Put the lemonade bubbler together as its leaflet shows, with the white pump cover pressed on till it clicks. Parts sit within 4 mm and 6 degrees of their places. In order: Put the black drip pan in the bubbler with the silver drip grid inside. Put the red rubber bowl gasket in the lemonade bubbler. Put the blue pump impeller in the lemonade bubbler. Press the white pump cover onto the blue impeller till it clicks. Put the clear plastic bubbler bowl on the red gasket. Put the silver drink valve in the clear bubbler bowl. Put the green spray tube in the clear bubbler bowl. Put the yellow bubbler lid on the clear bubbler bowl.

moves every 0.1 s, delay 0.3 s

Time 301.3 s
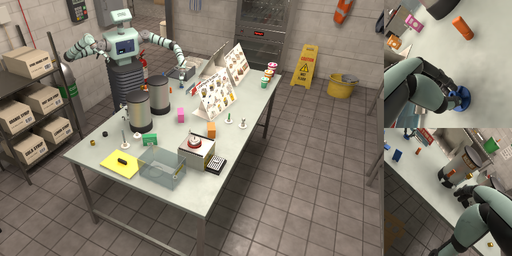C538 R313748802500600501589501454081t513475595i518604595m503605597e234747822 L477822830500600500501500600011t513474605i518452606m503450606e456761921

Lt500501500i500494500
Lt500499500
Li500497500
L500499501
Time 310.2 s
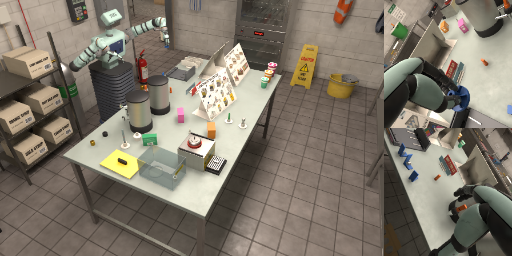C538 R344748793500600501600500503081t513475595i518604595m503605597e266747772 L442739873500600500447500585008t513472604i518453605m504450605e408717962

B500493499
B500488499
B500481500
B500475500
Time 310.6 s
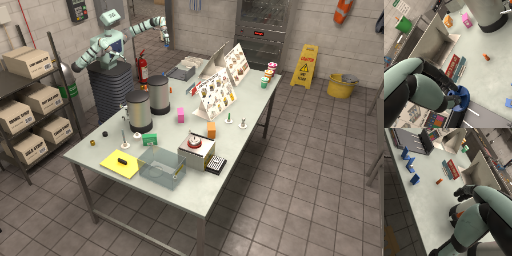C538 R346748793499600500600501507081t513475595i518604595m503605597e267747769 L443740877500600500444500583008t513472604i518453605m504450605e406716962

B500470500
B500465500
B500461500
B500456500
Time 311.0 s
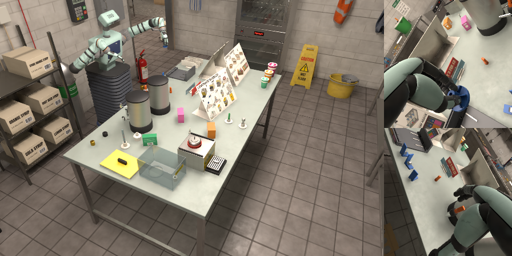C538 R341748783499600500600501506081t513475595i518604595m503605597e263747759 L437739866500600500444500583008t513472604i518453605m504450605e401716952

B500451500
B500447500
B500443501
B500440501
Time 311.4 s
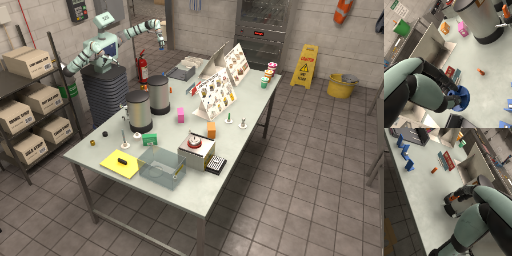C538 R334748768499600500600501506081t513475595i518604595m503605597e254747742 L430740852500600500444500583008t513472604i518454605m504450605e392716935

B500437500
B500434500
B500432500
B500431500
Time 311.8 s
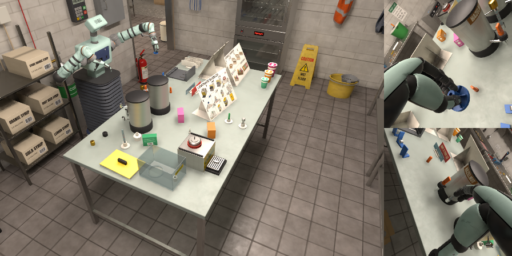C538 R322748744499600500600501507081t513475595i518604595m503605597e243747718 L419739828500600500444500583008t513472604i518454605m504450605e380716911

Lt499492498i499503499 B500429501
B500428501
B500428500
B500429500
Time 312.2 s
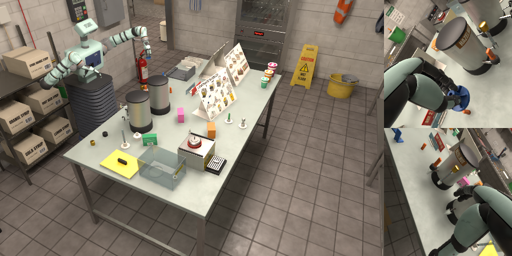C538 R309748717499600500600501507081t513475595i518604595m503605597e229747690 L405739801500600500444500583008t513472604i518453605m504450605e367716883

B500429500
B500430500
B500431501
B500433501
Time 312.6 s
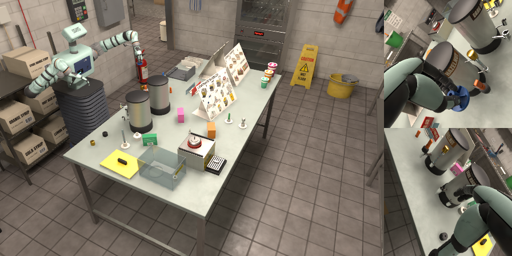C538 R293748684499600501600501507081t513475595i518604595m503605597e215747661 L389739768500600500444500583008t512472605i517453605m504450605e353716855

B500436500
B500438500
B500441500
B500445500
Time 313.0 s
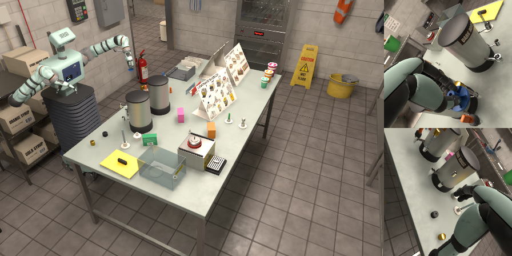C538 R282748660499600501600500507081t513475595i518604595m503605597e202747634 L378739744500600500444500583008t512472605i517453605m504450605e339716828

B500449501
B500453501
B500458500
Lt501492498 B500463500
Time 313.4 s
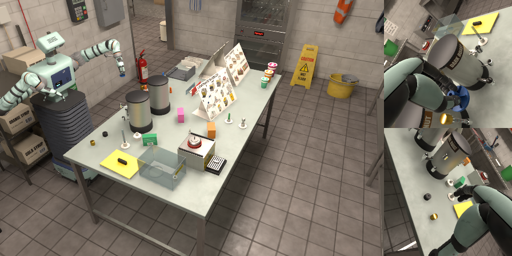C538 R270748637499600501600500507081t513475595i518604595m503605597e192747611 L366739721500600500444500583008t512472605i517453605m504450605e328716805

B500467500
B500472500
B500478500
B500484500
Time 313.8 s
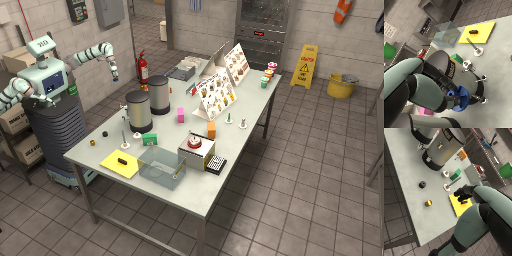C538 R262748619499600501600501507081t513475595i518604595m503605597e184747596 L358739703500600500444500583008t512472605i517453605m504450605e321716790

B500490500
B500495500
B501495501
B502488501
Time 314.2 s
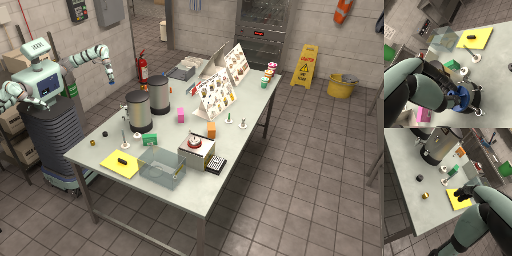C538 R258748612500600501600500507081t513475595i518604595m503605597e181747589 L354739696500600500444500583008t512472605i517453605m504450605e318717783

B504478502
B505468503
B506459503
B508451503
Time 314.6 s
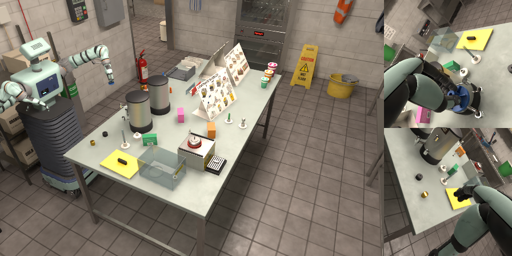C538 R258747610499600500600501507081t513475595i518604595m503605597e180747583 L354740695500600499443500582008t512472605i517453605m504450605e316716778

B509445504
B510440505
L499498501 B510437505
B510436505
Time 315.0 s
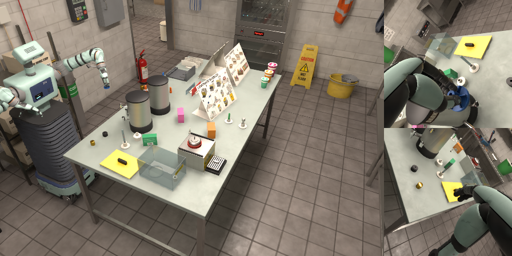C538 R253748590499600500600501508081t513475595i518604595m503605597e175747562 L348739676500600500443500582008t512472605i517453605m504450605e309716758

B510436505
B510438504
B510443504
B509448504
